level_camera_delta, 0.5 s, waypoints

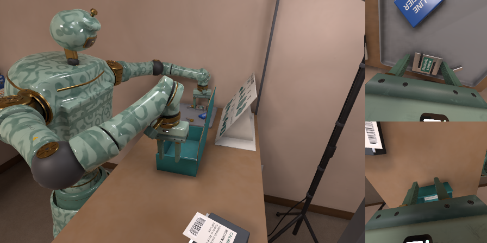R -39 397 509, 0 100 1, -96 0 26, 40. L 126 547 1217, 0 100 0, -98 0 18, 79. Base. Camera 565, 0 47 88, 100 0 0

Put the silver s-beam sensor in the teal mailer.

R500499500500501500500 L500501500500500500472 B500500500
